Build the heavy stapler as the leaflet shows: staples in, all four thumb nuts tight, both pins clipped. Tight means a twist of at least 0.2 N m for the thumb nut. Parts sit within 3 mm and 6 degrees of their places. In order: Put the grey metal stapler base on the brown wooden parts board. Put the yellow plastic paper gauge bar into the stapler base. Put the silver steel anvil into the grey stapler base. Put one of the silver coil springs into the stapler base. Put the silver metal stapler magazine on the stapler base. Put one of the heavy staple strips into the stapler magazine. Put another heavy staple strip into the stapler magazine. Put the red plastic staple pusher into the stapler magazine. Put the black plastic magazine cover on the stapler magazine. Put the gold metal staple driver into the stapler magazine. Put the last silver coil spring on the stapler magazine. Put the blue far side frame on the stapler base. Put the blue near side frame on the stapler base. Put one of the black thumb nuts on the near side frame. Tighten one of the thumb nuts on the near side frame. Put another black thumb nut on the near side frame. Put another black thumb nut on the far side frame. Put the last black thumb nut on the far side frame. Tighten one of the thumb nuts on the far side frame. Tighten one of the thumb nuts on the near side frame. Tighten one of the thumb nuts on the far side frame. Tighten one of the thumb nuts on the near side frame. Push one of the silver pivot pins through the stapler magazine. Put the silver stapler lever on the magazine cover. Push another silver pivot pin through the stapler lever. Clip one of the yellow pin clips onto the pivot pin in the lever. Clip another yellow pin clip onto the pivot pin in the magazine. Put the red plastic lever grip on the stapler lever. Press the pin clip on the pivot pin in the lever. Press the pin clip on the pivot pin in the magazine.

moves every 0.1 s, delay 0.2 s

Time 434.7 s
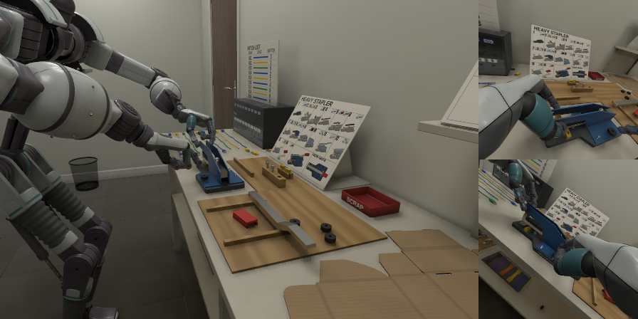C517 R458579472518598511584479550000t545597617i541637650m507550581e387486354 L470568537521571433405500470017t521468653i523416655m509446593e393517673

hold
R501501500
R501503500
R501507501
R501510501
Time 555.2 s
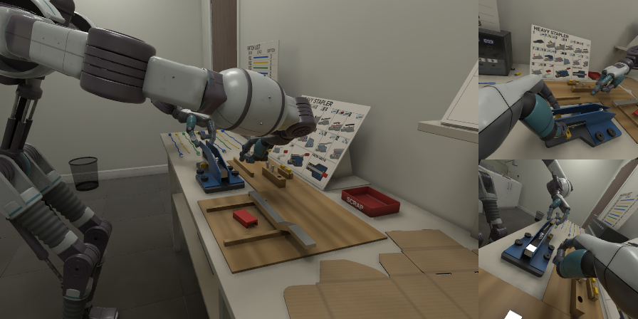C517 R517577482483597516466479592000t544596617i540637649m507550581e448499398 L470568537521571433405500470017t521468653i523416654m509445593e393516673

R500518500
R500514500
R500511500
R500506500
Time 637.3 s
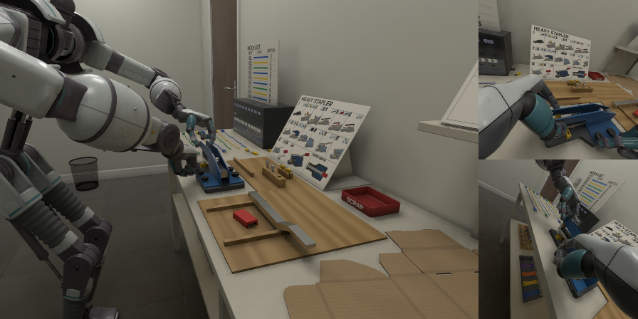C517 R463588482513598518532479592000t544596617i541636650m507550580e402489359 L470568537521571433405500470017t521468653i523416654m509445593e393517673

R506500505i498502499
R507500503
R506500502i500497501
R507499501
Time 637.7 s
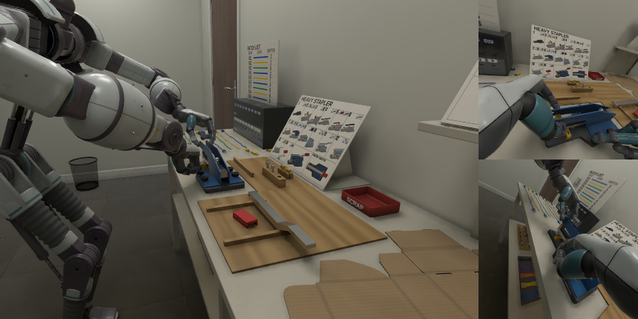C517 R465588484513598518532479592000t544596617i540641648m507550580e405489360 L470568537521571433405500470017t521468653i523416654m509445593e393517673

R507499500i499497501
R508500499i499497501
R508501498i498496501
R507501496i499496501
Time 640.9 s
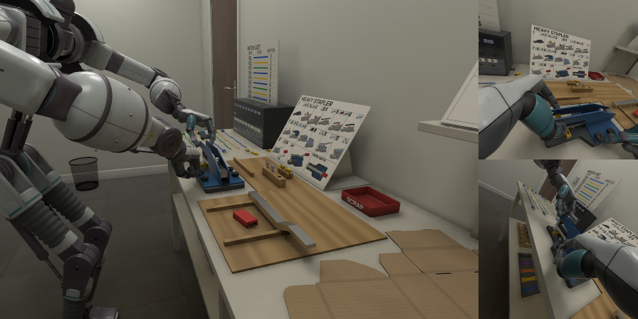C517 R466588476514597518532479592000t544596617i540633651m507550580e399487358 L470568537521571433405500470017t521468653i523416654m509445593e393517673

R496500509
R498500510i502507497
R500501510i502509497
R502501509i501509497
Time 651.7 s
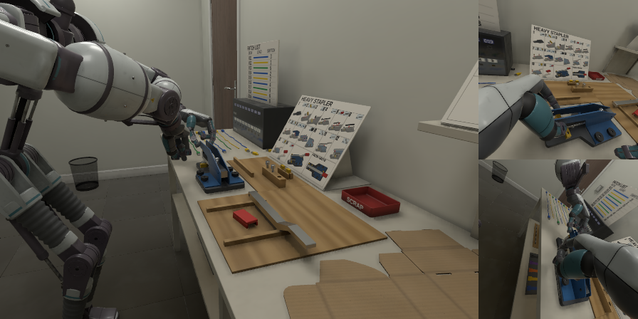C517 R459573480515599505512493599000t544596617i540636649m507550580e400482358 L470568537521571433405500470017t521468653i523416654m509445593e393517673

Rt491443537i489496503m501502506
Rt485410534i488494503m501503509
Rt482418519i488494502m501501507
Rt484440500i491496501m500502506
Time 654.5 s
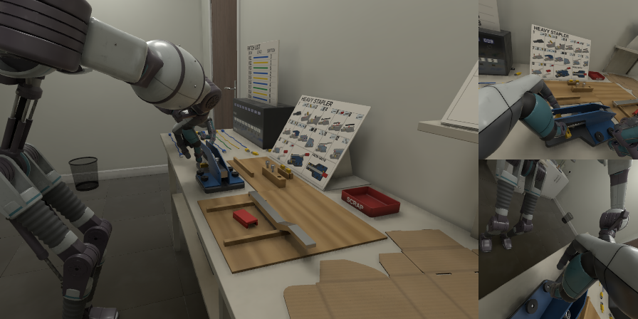C517 R465571499518597519430499571020t522529653i523585654m509554592e431483377 L470569537521571433405500470017t521468653i523416654m509445593e393516673

R508514503t500499500i500501500m500501500e508503507
R507512503t500504500i500497500m500500499
R505509502t499495501i499506501m500500502
R503504501m500500501
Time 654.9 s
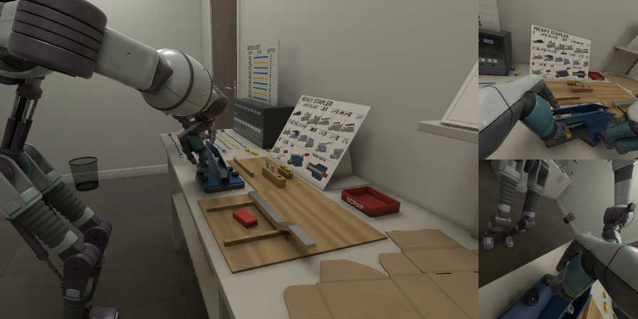C517 R468576500518597519429500570011t522535652i523579654m509554591e435486380 L470568537521571433405500470017t521468653i523416654m509445593e393516673

hold
Rt500499500
hold
hold
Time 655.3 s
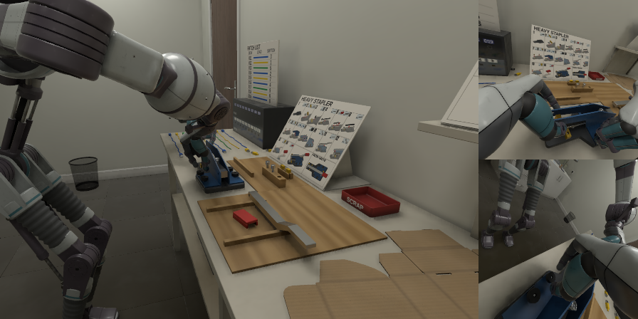C517 R470579501518597518429500570018t521531653i523585655m509554593e436487381 L470568537521571433405500470017t521468653i523416654m509445593e393517673

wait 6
R501501499
R501503499
R500506499
R500507499
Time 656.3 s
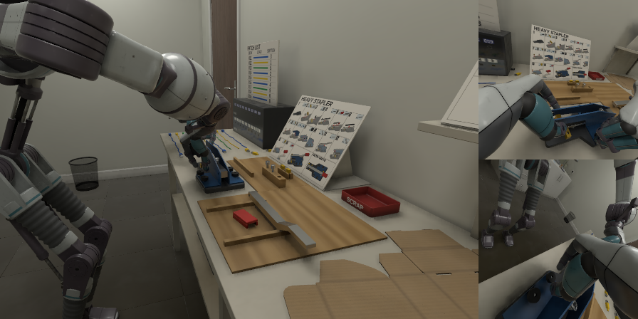C517 R470579500518597518429500570018t521531653i523585655m509554593e436487381 L470568537521571433405500470017t521468653i523416654m509445593e393517673

R500507499
R500506499
R500506500
R500505500
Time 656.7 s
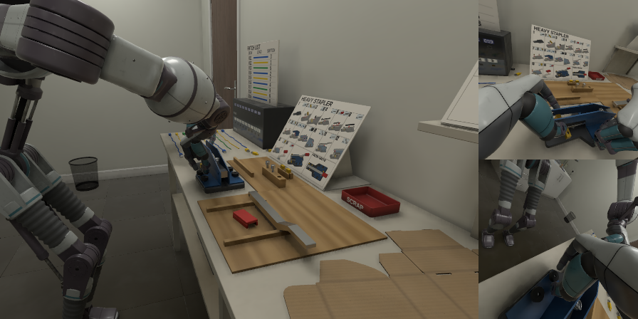C517 R470582500518597519429500570018t521531653i523585655m509554593e436488381 L470568537521571433405500470017t521468653i523416654m509445593e393517673

hold
hold
hold
hold
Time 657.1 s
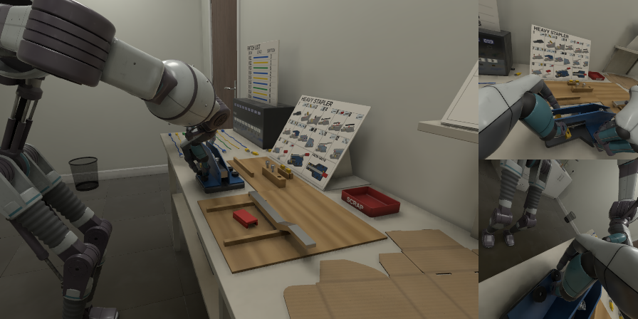C517 R470583500518597518429500570018t521531653i523585655m509554593e436489381 L470568537521571433405500470017t521468653i523416654m509445593e393517673

Rt500503500i500497500
Rt500505500i500496500
hold
Rt500504500i501496500
Rt500503500i501496500
Rt500499500i501496500
Rt500499500i499500500
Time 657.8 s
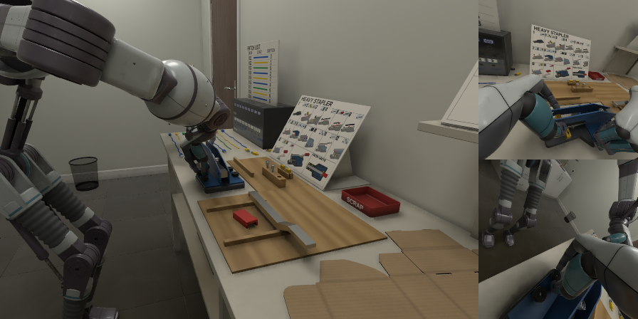C517 R470583500518597518429500570012t521536653i523581655m509554593e436489381 L470568537521571433405500470017t521468653i523416654m509445593e393517673

Rt501510497i501491497m500500498
Rt502521494i503481494m500499496
Rt503528491i505474490
Ri504475491m500500496
Rm500500496
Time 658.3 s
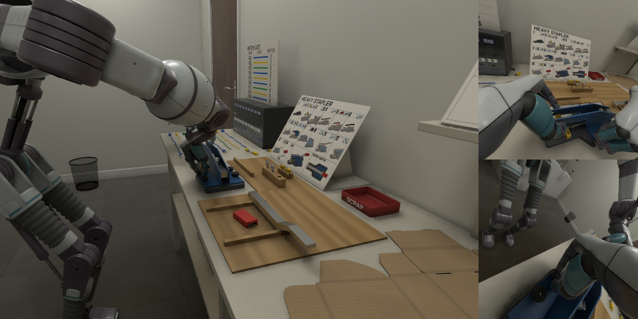C517 R470583500518597518429500570008t521538652i524578654m509554590e436489381 L470568537521571433405500470017t521468653i523416654m509445593e393517673

Ri503475491m500500496
Rm500500496
Rm500500496
hold
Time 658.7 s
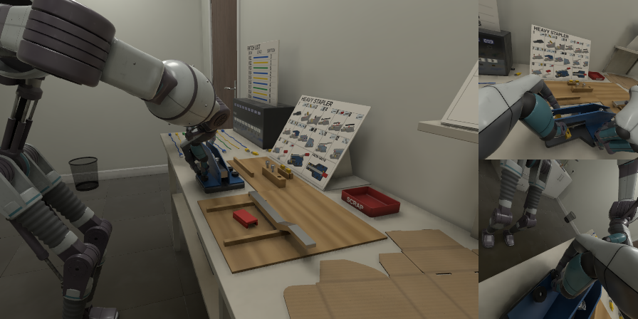C517 R470583500518597519429500570007t521538653i524577654m509554586e436489381 L470568537521571433405500470017t521468653i523416654m509445593e393517673

R500500500500501500500m500500496
R500500500500503500500
R500500500500507500500
R500500500500511500500m500501498
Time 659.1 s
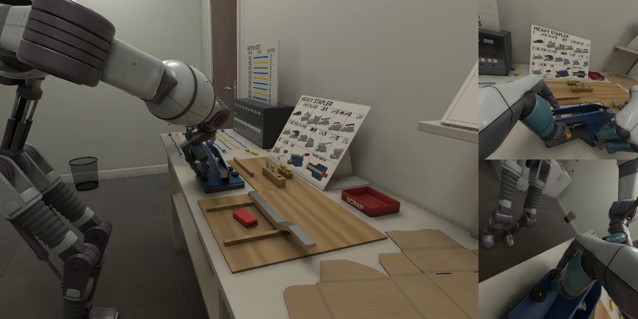C517 R470583500518597518429500571007t521538653i524577654m509554581e436489381 L470568537521571433405500470017t521468653i523416654m509445593e393517673

R500500500500513500500e494495494
R500500500500513500500
R500500500500513499500
R499500501500513499500t506526491m500501500
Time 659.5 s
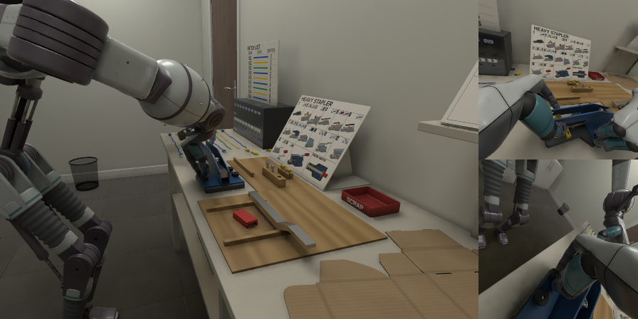C517 R470584500520597515441500580007t519538653i524577654m509555579e434488380 L470568537521571433405500470017t521468653i523416654m509445593e393517673

R499499501500513500500
R499499501500513500500t508523492i504479492
R499500501501513500500t508525492i504478492e496494496
R499500501501513499500t508526491i504477491
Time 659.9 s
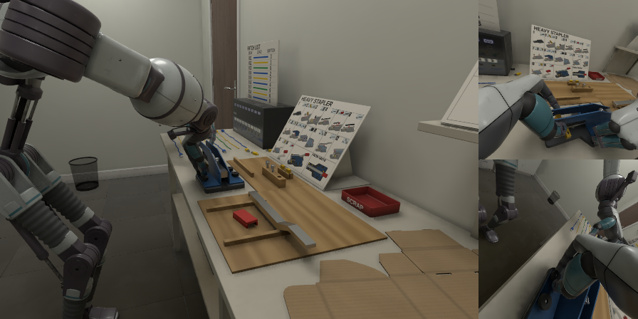C517 R470584500523597511456500590007t518538652i524576654m509556579e432487377 L470568537521571433405500470017t521468653i523416654m509445593e393517673

R498500501500513500500t508527491
R498500501500513500500
R499499501500513500500
R499499501500513500500
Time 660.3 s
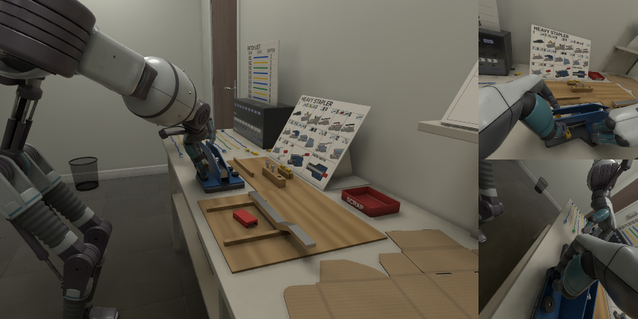C517 R470584500525597507473500596008t518538653i524576654m509556579e430485376 L470568537521571433405500470017t521468653i523416654m509445593e393517673

R499500501500513500500t510527491
R499500501500513499500
R499499501500513499500
R499499502500512500500
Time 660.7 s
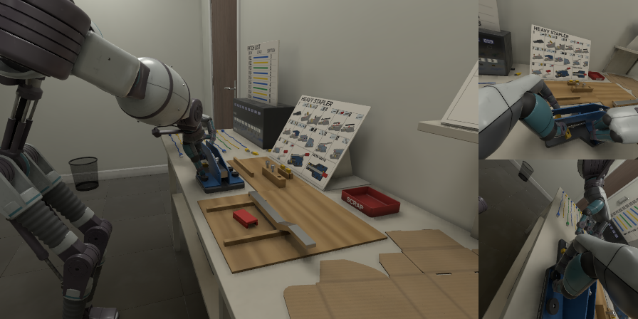C517 R470584500525597503491500600007t518538653i524575654m509556579e429485375 L470568537521571433405500470017t521468653i523416654m509445593e393517673

R499500502500510500500t511527491i503479493
R498500501500507500500
R498500501
hold
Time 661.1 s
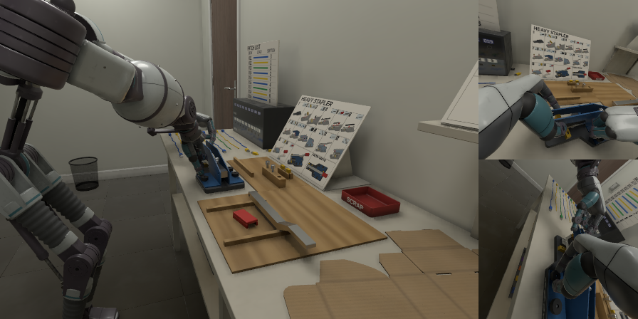C517 R470584500526597499506500600008t518537653i524575654m509556579e427489374 L470568537521571433405500470017t521468653i523416654m509445593e393517673

hold
hold
Rt512528490
hold
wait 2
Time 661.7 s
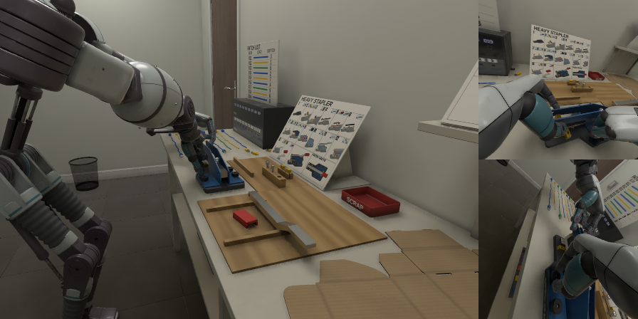C517 R470584500526597499508500600008t518537653i524575654m509556579e426490374 L470568537521571433405500470017t521468653i523416654m509445593e393517673

Rt507516496i502488497
Rt500501500i500499500
Rt500499500i500501500
hold
Rt502500500i500501500
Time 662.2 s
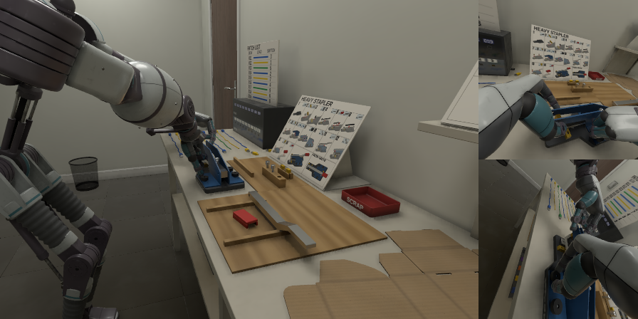C517 R470583500526597499508499600010t518536653i524576654m509556579e426490374 L470568537521571433405500470017t521468653i523416654m509445593e393517673

Ri500501500
Rt502497500i499505500
Rt503495500i499507500m500498504
Rt504495499m500499504
Rt502498500m500499510
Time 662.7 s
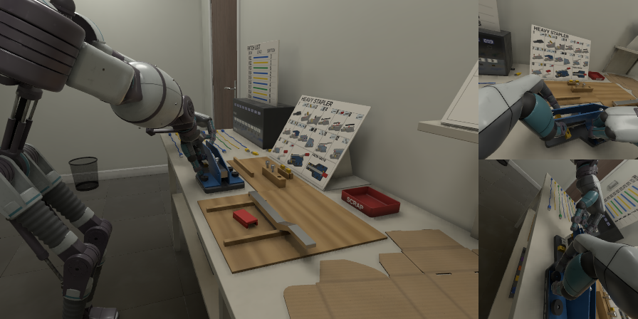C517 R470584501526597498508500600014t518533653i523579654m509556579e427490374 L470568537521571433405500470017t521468653i523416654m509445593e393517673

Rt501500500i500502500m500499509
Rm500498506
Rt500501500m500499504
Rt500501500m500501503
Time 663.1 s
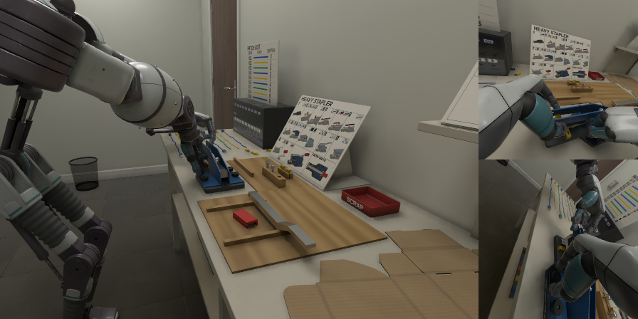C517 R470584501526597498508500600019t521530653i523585654m509554589e427490374 L470568537521571433405500470017t521468653i523416654m509445593e393517673

Rm500501502
Rm500501502
Rt500501500
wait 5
R500500500500498500500
R500500500500495500500t500501500e503492502
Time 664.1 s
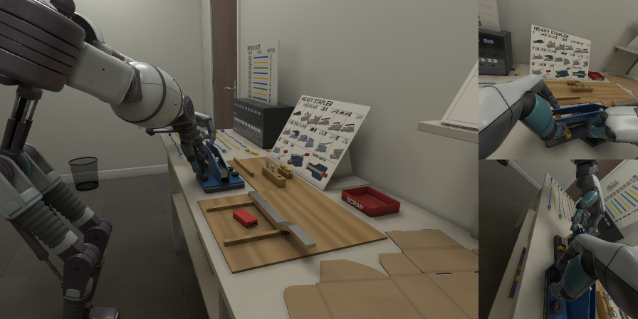C517 R470584501526597498508500600019t521530653i523585654m509554593e427490374 L470568537521571433405500470017t521468653i523416654m509445593e393517673

R500500499500491500500
R500500499500487500500
R500502499500485500500
R501500499500484500500t500499500
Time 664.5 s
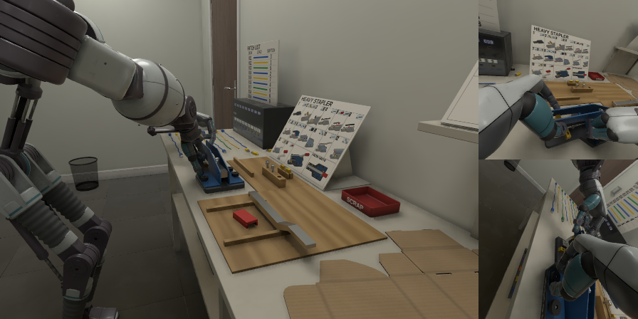C517 R470583500526597501499500600018t521531653i523585654m509554593e427487374 L470568537521571433405500470017t521468653i523416654m509445593e393516673

R500500499500483500500
R500501499500483501500
R500500500500484501500
R501500500500486501500e507500505
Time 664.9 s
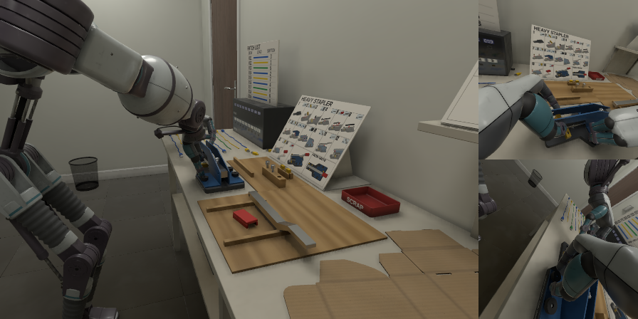C517 R469584500526596507476500597018t521531653i523585654m509554593e430483376 L470568537521571433405500470017t521468653i523416654m509445593e393516673

R501500500500489500500
R501500499500492500500
R501500500
hold
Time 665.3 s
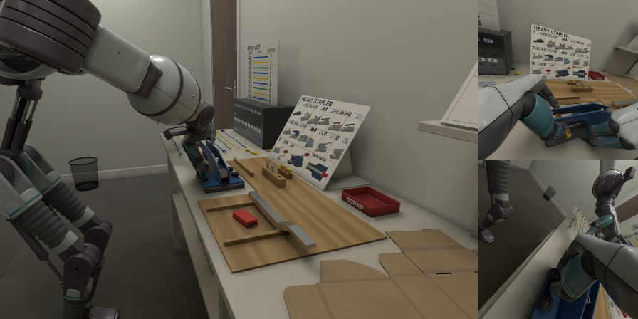C517 R470583500524596511459500591018t521531653i523585654m509554593e432483377 L470569537521571433405500470017t521468653i523416654m509445593e393517673

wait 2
Rt500503500i500499500
Rt500504500i500497500
Rt500504500
Rt500504500i500497500
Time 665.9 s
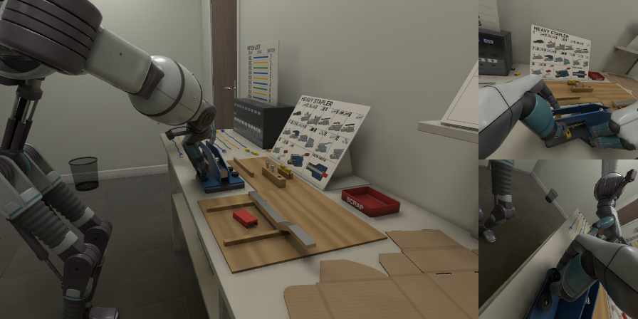C517 R470583500523597512457499590018t521531653i523585654m509554593e432484378 L470568537521571433405500470017t521468653i523416654m509445593e393517673

Rt500504500i500497500
hold
Rt500499500i500497500
Ri500497501
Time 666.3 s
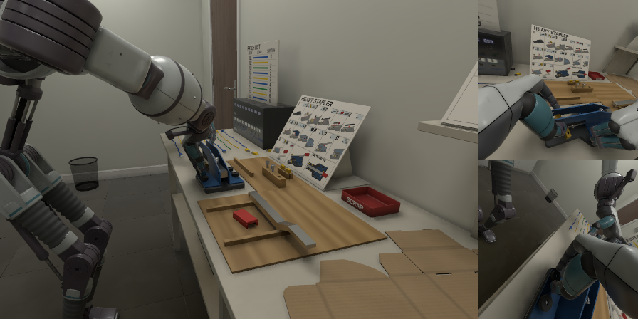C517 R470583500523597512457500590012t521535653i523582654m509554593e432484378 L470568537521571433405500470017t521468653i523416654m509445593e393517673

Ri500497501
Ri500496500
Ri501493500
Rt500501500i500497499
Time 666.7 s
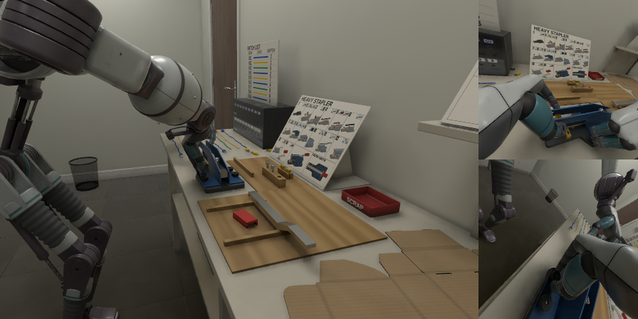C517 R470583500523597512457499590011t521534653i523579655m509554593e432484378 L470568537521571433405500470017t521468653i523416654m509445593e393517673

Rt501514496i502485495m500500498
Rt503528491i505473488m500499496
Rt504537486i507464483
Rt505535487m500500496
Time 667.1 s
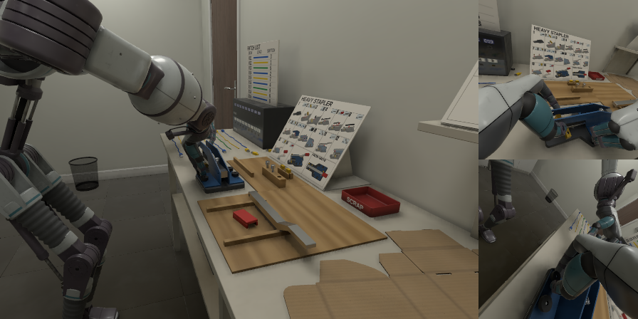C517 R470584500523597512457499590008t521536653i524575655m509554592e432484378 L470568537521571433405500470017t521468653i523416654m509445593e393517673

Rm500500496
Rm500500496
Rm500500496
hold
